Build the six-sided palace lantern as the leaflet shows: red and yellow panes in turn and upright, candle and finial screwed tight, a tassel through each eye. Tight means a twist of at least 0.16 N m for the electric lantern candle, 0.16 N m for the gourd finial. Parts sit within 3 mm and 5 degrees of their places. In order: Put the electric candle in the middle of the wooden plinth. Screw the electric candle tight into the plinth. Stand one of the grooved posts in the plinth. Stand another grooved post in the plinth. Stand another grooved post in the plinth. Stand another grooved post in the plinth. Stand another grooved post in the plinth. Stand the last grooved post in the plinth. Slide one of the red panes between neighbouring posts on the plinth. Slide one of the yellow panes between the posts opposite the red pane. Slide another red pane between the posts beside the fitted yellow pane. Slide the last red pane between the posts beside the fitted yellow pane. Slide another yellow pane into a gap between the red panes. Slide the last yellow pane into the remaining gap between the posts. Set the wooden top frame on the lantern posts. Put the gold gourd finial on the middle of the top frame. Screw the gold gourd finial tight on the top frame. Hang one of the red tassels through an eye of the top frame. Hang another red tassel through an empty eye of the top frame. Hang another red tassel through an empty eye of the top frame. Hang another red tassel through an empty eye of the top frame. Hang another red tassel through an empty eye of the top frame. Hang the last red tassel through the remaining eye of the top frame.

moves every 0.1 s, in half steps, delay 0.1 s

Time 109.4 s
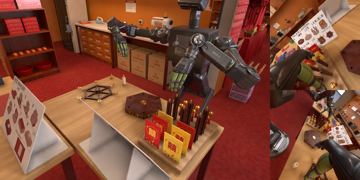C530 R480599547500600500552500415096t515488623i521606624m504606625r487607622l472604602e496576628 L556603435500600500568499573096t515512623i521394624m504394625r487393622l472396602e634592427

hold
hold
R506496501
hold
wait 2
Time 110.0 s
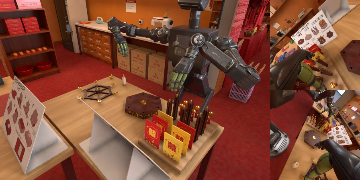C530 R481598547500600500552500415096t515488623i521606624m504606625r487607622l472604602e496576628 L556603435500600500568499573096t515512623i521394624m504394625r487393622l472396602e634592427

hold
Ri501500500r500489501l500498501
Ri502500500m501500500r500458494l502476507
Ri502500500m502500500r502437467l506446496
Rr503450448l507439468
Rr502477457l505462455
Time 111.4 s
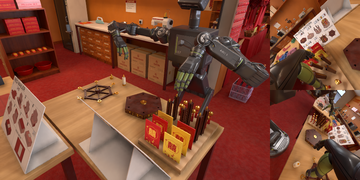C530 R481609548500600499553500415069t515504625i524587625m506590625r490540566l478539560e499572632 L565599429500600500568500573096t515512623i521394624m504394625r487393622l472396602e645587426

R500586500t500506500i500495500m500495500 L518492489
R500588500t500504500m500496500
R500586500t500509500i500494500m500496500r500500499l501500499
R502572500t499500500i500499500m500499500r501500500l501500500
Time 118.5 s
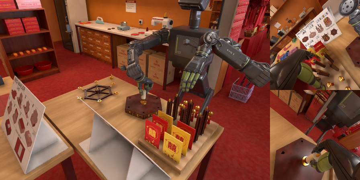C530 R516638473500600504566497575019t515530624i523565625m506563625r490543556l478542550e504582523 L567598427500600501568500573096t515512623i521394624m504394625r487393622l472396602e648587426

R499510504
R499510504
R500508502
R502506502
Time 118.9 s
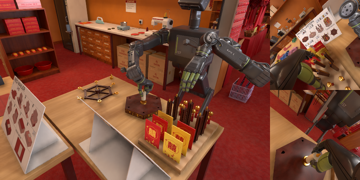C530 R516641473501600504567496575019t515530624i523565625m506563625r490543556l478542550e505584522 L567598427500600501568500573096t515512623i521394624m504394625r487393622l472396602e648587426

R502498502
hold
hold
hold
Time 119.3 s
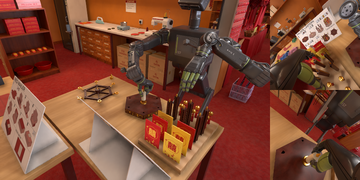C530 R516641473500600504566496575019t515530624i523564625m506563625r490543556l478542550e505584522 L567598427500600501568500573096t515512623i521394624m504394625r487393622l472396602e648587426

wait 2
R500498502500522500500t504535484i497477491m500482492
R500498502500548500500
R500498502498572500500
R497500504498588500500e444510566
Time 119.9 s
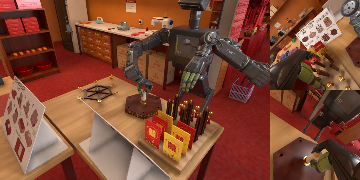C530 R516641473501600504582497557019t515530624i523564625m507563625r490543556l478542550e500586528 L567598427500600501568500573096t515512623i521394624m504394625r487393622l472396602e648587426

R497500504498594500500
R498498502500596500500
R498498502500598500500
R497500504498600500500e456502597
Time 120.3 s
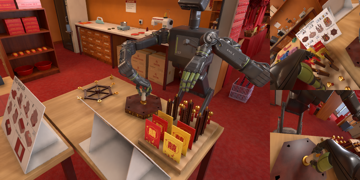C530 R516641473503600503600497492019t515530624i523564625m507564625r490543556l478542550e488588546 L567598427500600501568500573096t515512623i521394624m504394625r487393622l472396602e648587426

R497500504498598500500
R497500504500596500500
R500500502500588500500e480474561
R500498502498580500500
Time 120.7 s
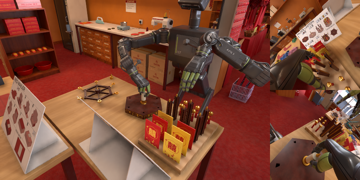C530 R516641473503600500570498429019t515530624i523564625m507564625r490543556l478542550e482585563 L567598427500600500568500573096t515512623i521394624m504394625r487393622l472396602e648587426

R500500502498572500500
R500500502500570500500e495496524
R499500504502570500500e499522514
R501500504500574500500
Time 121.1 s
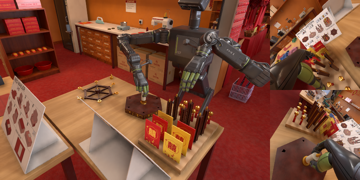C530 R516641474503600498525497403019t514530624i523564625m507563625r490543556l478542550e481583568 L567598427500600501568500573096t515512623i521394624m504394625r487393622l472396602e648587426

R501500504500580500500
R500500502500586500500
R500500502500590500500
R502500502500596500500
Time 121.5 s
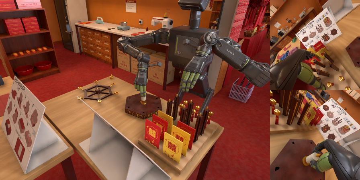C530 R516641474501600497474497404019t514530624i523564625m508563625r490543556l478542550e482587565 L567598427500600501568500573096t515512623i521394624m504394625r487393622l472396602e648587426

R502500502500600500500
R502500502500598500500e540524412
R502500502502598500500e545510409
R502502502502598500500e542480411
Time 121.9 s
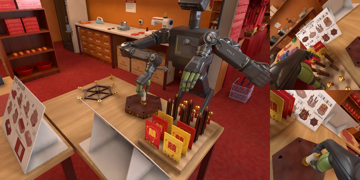C530 R516641474499600496412497452019t514529624i523564625m508563625r490543556l478542550e490594545 L567598427500600500568500573096t515512623i521394624m504394625r487393622l472396602e648587426

R502502502502596500500e542450412
R502500502502598500500t506536484i498479492e545442419
R502500500502598500500e549442426
R500500500500592500500e544446443
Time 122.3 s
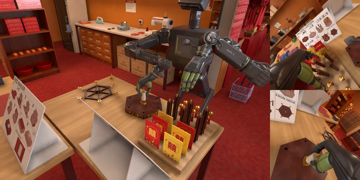C530 R516641474496600499402496522019t513530624i524563625m508563625r490543556l478542550e500583528 L567598427500600501568500573096t515512623i521394624m504394625r487393622l472396602e648587426

R500500500498578500500e537462458
R500500502498558498500t508536484m497481491e526480473
R500500502500532498500
hold
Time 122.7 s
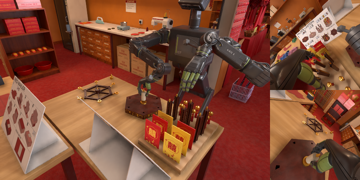C530 R516641473496600501425496566018t512530624i525563625m506563625r490543556l478542550e505577522 L567598427500600500568500573096t515512623i521394624m504394625r487393622l472396602e648587426

hold
Rt509536484
Rt506525491i497486495m500489495
R500498502t501506499i499497499m500497499e503490496
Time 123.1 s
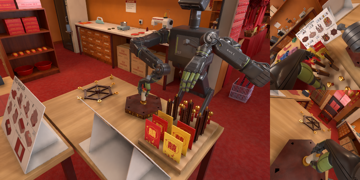C530 R516641473496600501426496568018t513530624i525563625m505562625r490543556l478542550e505577521 L567598427500600501568500573096t515512623i521394624m504394625r487393622l472396602e648587426

R500498502498492498500t499499500i500501500m500502500e500484498
R498498502499468494500t500497500i500503500m500504500
R497498504502440492500t500494500i500506500m500506500r500500501l500500501
R497498504501414496500t501487500i500513500m501514500r500500503l500499503
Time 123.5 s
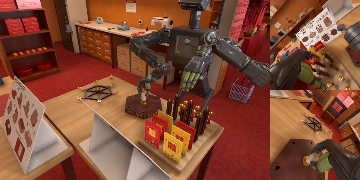C530 R516641473498600501420498560023t513527624i525565626m505565625r490543556l478542550e504575523 L567598427500600501568500573096t515512623i521394624m504394625r487393622l472396602e648587426

R499496504500400498500i499511500m501511500r500497505l501497504e463464544
R499496504500396500500t501494500i499506500r500498506l501499504
R499498504500396500500m501501500r500499503e457468561
R500498502500394500500t501501500r500500502l500500502
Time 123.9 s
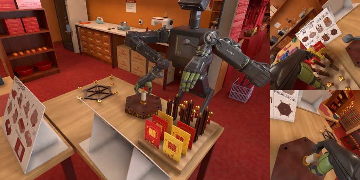C530 R516641473500600501401500486046t514516624i524577626m506577625r490540561l478540555e494567535 L567598427500600501568500573096t515512623i521394624m504394625r487393622l472396602e648587426

R498498502500394500500r500500502l500500502e456478579
R498498502500394500500
R500498502500396500500r500500502l500500502e466486581
R500498502498398500500r500500502
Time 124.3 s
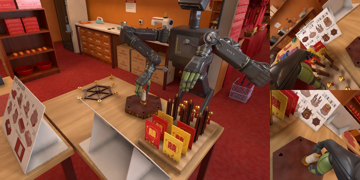C530 R516641473499600501441501419045t515516624i524577626m506577625r490540564l478540557e486563552 L567598427500600501568500573096t515512623i521394624m504394625r487393622l472396602e648587426

R500498502498408498500r500500502e485480554
R498496502500426498500l501500501
R498496500500444498500
R498498500498454498500
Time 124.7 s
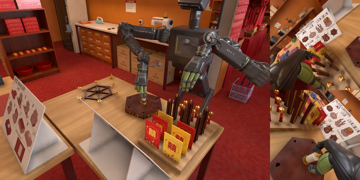C530 R516641474499600501494501400045t515516624i524577626m506577625r490540566l478540558e484559559 L567598427500600500568500573096t515512623i521394624m504394625r487393622l472396602e648587426

R498498500498456500500l500499501
R498496500500454502500e498508502
R500496500500452500500
R502500502500450500500
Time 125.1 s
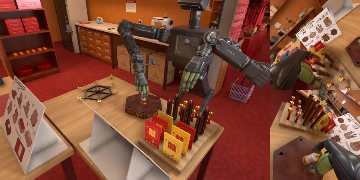C530 R516641473499600501528501404045t515516624i524577626m506577625r490540566l479539560e485557559 L567598427500600501568500573096t515512623i521394624m504394625r487393622l472396602e648587426

R502500502500450500500
R500498502500448500500
R502498502500432500500
R502498502500418500500e510552461
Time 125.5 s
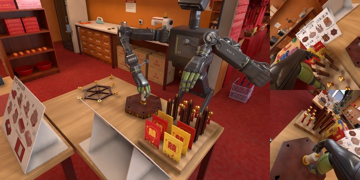C530 R515641473499600501565501424045t515517624i524577626m506577625r490540566l479539560e483572559 L567598427500600500568500573096t515512623i521394624m504394625r487393622l472396602e648587426

R502498500500406500500
R502498500500400500500e532524423
R504500501500394500500
R504498501500392502500
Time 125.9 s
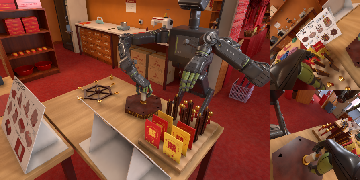C530 R516641473500600500597500474045t515517624i524577626m506577625r490540566l479539560e486577549 L567598427500600500568500573096t515512623i521394624m504394625r487393622l472396602e648586426

R504500503502394502500e560508404
R501498504502394502500
R499498504500394502500e565494421
R499496504500394502500
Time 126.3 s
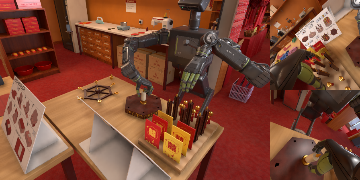C530 R516641473501600500581499559045t515517624i524577626m506577625r490540566l479539560e500579526 L567598427500600501568499573096t515512623i521394624m504394625r487393622l472396602e647587426

R499498504501406504500
R499500504501422504500e535490468
R498498502499452504500
R497498504500480502500
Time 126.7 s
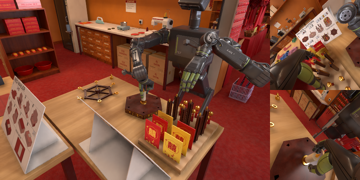C530 R516641473501600501531499595045t515517624i524577626m506577625r490540566l479539560e507577519 L567598427500600501568499573096t515512623i521394624m504394625r487393622l472396602e648587426

R497498504500496502500
hold
Rt500502500i499497500m500498500
Rt500512500i499487500m500488500
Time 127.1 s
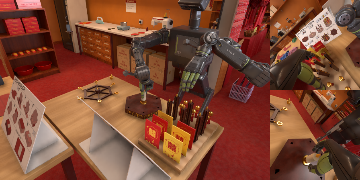C530 R516641473500600500527499596045t515517624i524577626m506577625r490540566l479539560e508577519 L567598427500600501568500573096t515512623i521394624m504394625r487393622l472396602e648587426

R501498504500498500500
R499498504500496500500t500511500i500486500m500488500
Rt500509500i500493500m500495500
R500498502t501500500i500496499m500499500
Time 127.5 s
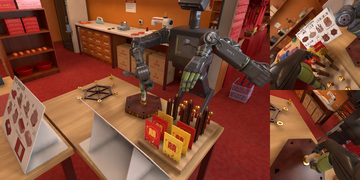C530 R516641473500600501525499597022t515527625i524565627m506565626r490540566l479539560e508576519 L567598427500600501568500573096t515512623i521394624m504394625r487393622l472396602e648587426

Rt502515495i498490496m500493496r500500498l500501498
R500500502500518500500t504529488i497483493m499486493r500500497l501500497
R500498502500542500500t505537483i497478491m499482491l501500497
R500498502498566500500t505535484r500500497l501501497e478508520
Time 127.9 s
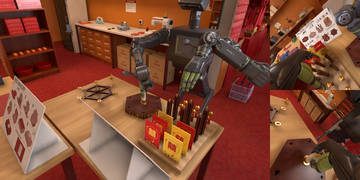C530 R516641473500600501539499592019t514530624i524564626m506563625r490540563l479539557e507578520 L567598427500600501568500573096t515512623i521394624m504394625r487393622l472396602e648587426

R500498502498586500500t505536484i496478492m499482492r500500497l501500497
R499498504498594500500r500500497l500500498
R500498502498598500500r500500497l500500498e447502563
R500498502498598500500
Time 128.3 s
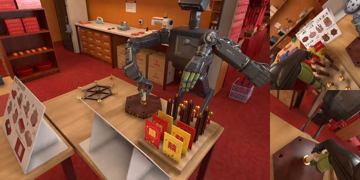C530 R516641473500600500588500548018t514530624i524564626m504562625r490540560l479539554e497579530 L567598427500600501568500573096t515512623i521394624m504394625r487393622l472396602e648587426

R500498502498598500500t506536483i496477491m501483492r500501497l500501498
R500498502498598500500e450496580
R500498502498596500500
R498498502498598500500r499501499l500501499e464480580
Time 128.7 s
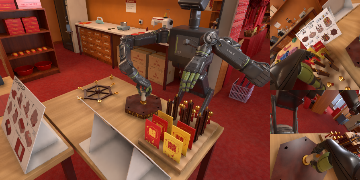C530 R516641473499600500598501479018t514529624i523564626m506563625r491541557l479540552e487578548 L567598427500600501568499573096t515512623i521394624m504394625r487393622l472396602e648587426

R498498502498598500500
R500498502498590500500e483456554
R500498502498580500500r500502499l500501499
R500498500498572500500e504428511
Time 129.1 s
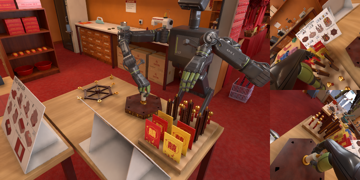C530 R516641473499600500564501423019t514529624i523564626m506563625r490542556l478542551e483569560 L567598427500600501568499573096t515512623i521394624m504394625r487393622l472396602e648587426

R500498500500562500500
R500498502500552500500
R500498502500544500500e515452487
R500498502500542498500e505486497
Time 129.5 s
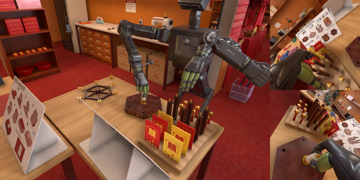C530 R516641474499600500529501404019t514529624i523564626m506563625r490543556l478542551e485555558 L567598427500600501568500573096t515512623i521394624m504394625r487393622l472396602e648587426

R502500502500550498500e490532508
R502500502500564500500e481570515
R500500502500576500500
R500500502500586500500
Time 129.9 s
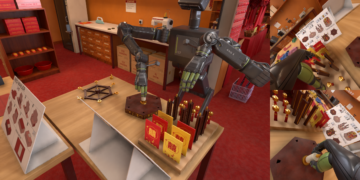C530 R516641474500600500485500401019t514529624i523564626m506563625r490543556l478542551e483564560 L567598427500600501568500573096t515512623i521394624m504394625r487393622l472396602e648587426

R500500502500594500500
R500500502500598500500
R500500502500600500500
R500500502502598500500e541512414
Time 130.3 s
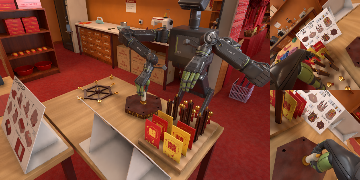C530 R516641474500600500424500435019t514529624i523563626m506562625r490543556l478542551e487570547 L567598427500600500568500573096t515512623i521394624m504394625r487393622l472396602e648587426

R500500502502598500500e547502416
R502500502502598500500
R502500502500600500500
R502500502500600500500e547518440
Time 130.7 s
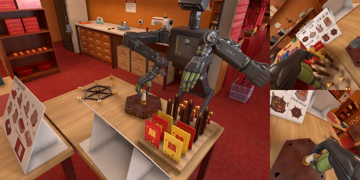C530 R516641473500600500400500501019t513529624i523563626m506562625r490543556l478542551e496573532 L567598427500600501568500573096t515512623i521394624m504394625r487393622l472396602e647587426

R502500502502596498500e547492446
R502500502500584498500e544476454
R502498502500566498500e533476470
R502498502500540498500
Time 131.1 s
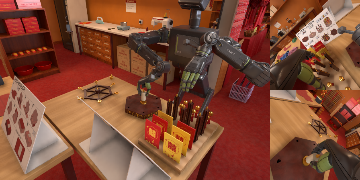C530 R516641473499600500418499558019t513529624i523563626m506562625r490543556l478542551e504570522 L567598427500600501568500573096t515512623i521394624m504394625r487393622l472396602e648587426

hold
hold
hold
Rt506530488i498482493m500487494
R502496502500496500500t502512497i499493498m500495498
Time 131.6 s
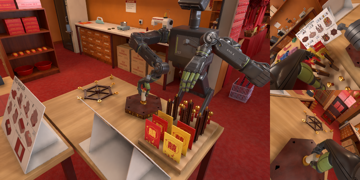C530 R516641473500600501422499563019t513529624i523563626m506562625r490543556l478542551e505570522 L567598427500600501568500573096t515512623i521394624m504394625r487393622l472396602e648587426

R500498502500474500500t500499500i500501500m500501500
R500500502500446500500t499497500i499503500m500503500e487478516
R499500504498420500500t499495500i499504500m500505500
R499498504500404500500t500487500i500513499m500514500r500500503l500499501
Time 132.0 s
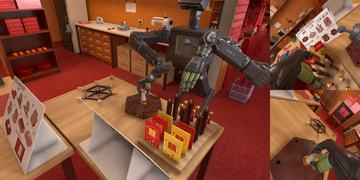C530 R516641473500600501411499547023t513527624i523566626m506565625r490543556l478542551e504567523 L567598427500600501568500573096t515512623i521394624m504394625r487393622l472396602e648587426

R497498504500398500500t501489500m500513500r500497506l501498505e464468548
R498498502500398500500t502494500i501507499m500507500r500499504l500498504
R499498504500394500500r500498505l501498505e458474567
R499498504500394500500t501501500r500499505l500499504
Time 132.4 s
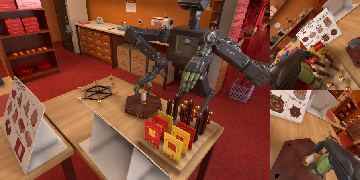C530 R516641473500600501406500465046t514516624i523577625m506578625r490541561l478540555e494559537 L567598427500600501568500573096t515512623i521394624m504394625r487393622l472396602e648587426

R499498504500398500500l501499504e460488578
R500498502500398500500l500500502
R500498502500398498500r500500501e474484570
R498498502500402498500l500500501
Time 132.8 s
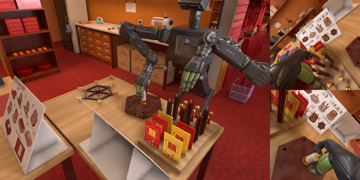C530 R516641473499600501448500414045t515517624i524577625m506577625r490540565l479539559e488558550 L567598427500600501568500573096t515512623i521394624m504394625r487393622l472396602e648587426

R498496502498426498500e502468523
R498496500498450500500
R500496500498464500500
R500498500500468498500
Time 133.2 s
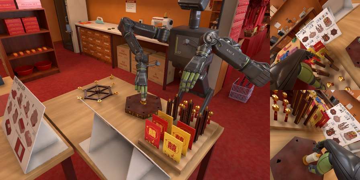C530 R516641474499600501506501400045t515517624i524577625m506577625r490540566l478539560e488550556 L567598427500600501568500573096t515512623i521394624m504394625r487393622l472396602e648587426

R498498500500468500500e518470481
R498498500500466502500e496508501
R500498500500462500500
R502500502500456498500e460596537
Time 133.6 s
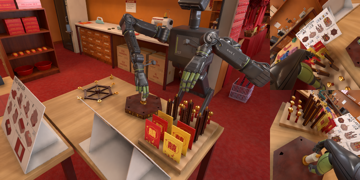C530 R516641473499600501530501405045t515517624i524577625m506577625r490540566l478539560e487551556 L567598427500600501568500573096t515512623i521394624m504394625r487393622l472396602e648587426

R499500506500450500500
R499498506500450500500
R502496502500440500500
R502498500500426500500
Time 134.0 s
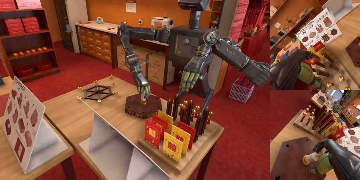C530 R516641474500600501562501421045t515517624i524577625m506577625r490540566l478539560e483568559 L567598427500600500568500573096t515512623i521394624m504394625r487393622l472396602e648587426

R502500500500412500500e514550450
R502500500500402500500
R502498500500396500500e538526412
R502498502500396500500
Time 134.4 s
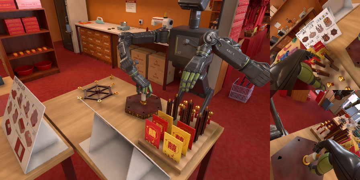C530 R516641473500600500597500477045t515517624i524577625m506577625r490540566l478539560e488577545 L567598427500600500568500573096t515512623i521394624m504394625r487393622l472396602e648587426

R502498502500394502500e557506409
R502498502500394502500
R502498502500396502500
R501502504501396504500e563492427
